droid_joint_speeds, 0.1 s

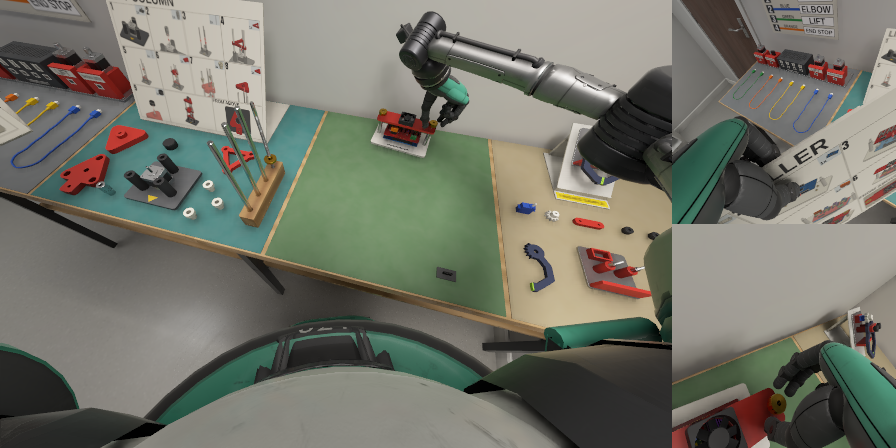R joints 85 38 -87 75 47 -103 114, 596 -316 937, 1 -6 -100, 17 -98 6, 30, tips 15 24 124, 24 69 126, 6 69 125, -10 40 60, -21 40 54. L joints 124 80 -53 65 66 -116 17, 344 626 1323, 7 -27 -96, -79 -60 11, 0, tips 15 -35 125, 21 -48 125, 4 -47 124, -12 -46 122, -27 -48 109. Torso joints 276. Base. Head -6 56. Camera 109 -7 1313, 48 -6 -87, -10 -99 1

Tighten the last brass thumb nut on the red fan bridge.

[0.01, 0.09, -0.02, 0.14, -0.04, 0.10, -0.13, 0.68, 0.000, 0.000, 0.000, 0.000, 0.000, 0.000, 0.000, 0.000, 0.000, 0.000, 0.000, 0.000, 0.000, 0.000, 0.000, 0.00, 0.00, 0.00, 0.00, 0.00, 0.00, 0.00, 1.00, 0.000, 0.000, 0.000, 0.000, 0.000, 0.000, 0.000, 0.000, 0.000, 0.000, 0.000, 0.000, 0.000, 0.000, 0.000, 0.000, 0.000, 0.000, 0.00, 0.00, 0.00]
